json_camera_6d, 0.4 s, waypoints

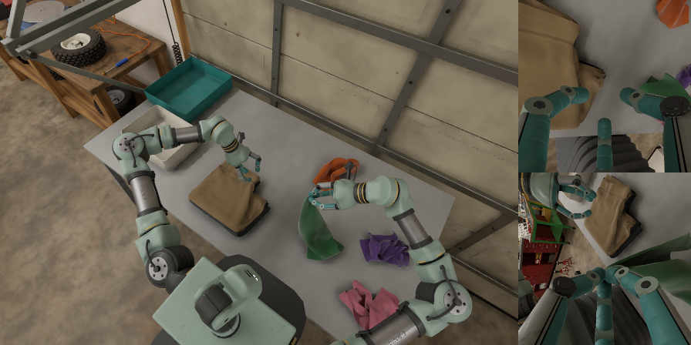R 177 75 936, -70 10 70, 51 77 40, 1, tips 0 -7 148, 6 5 147, -9 5 149. L -34 1 1127, 41 60 68, 87 -48 -10, 42, tips 0 29 146, 25 -15 147, -25 -15 147. Base. Camera 1959, 0 -56 -83
{"right": {"position": [0.177, 0.075, 0.936], "rotation": [0.498, -0.636, 0.590, 0.506, 0.765, 0.398], "gripper": 0.001, "thumb": [0.000, -0.007, 0.148], "index": [0.006, 0.005, 0.147], "middle": [-0.009, 0.005, 0.149]}, "left": {"position": [-0.034, 0.001, 1.127], "rotation": [-0.267, -0.637, 0.724, 0.871, -0.481, -0.101], "gripper": 0.042, "thumb": [0.000, 0.029, 0.146], "index": [0.025, -0.015, 0.147], "middle": [-0.025, -0.015, 0.147]}, "base": [0.000, 0.000, 0.000]}

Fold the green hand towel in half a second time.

{"right": {"position": [0.161, 0.073, 0.951], "rotation": [0.503, -0.632, 0.590, 0.504, 0.769, 0.394], "gripper": 0.000, "thumb": [0.000, 0.005, 0.142], "index": [-0.005, -0.003, 0.140], "middle": [0.009, -0.005, 0.138]}, "left": {"position": [-0.034, 0.001, 1.127], "rotation": [-0.267, -0.637, 0.723, 0.871, -0.480, -0.101], "gripper": 0.042, "thumb": [0.000, 0.030, 0.147], "index": [0.025, -0.015, 0.147], "middle": [-0.025, -0.014, 0.147]}, "base": [0.000, 0.000, 0.000]}
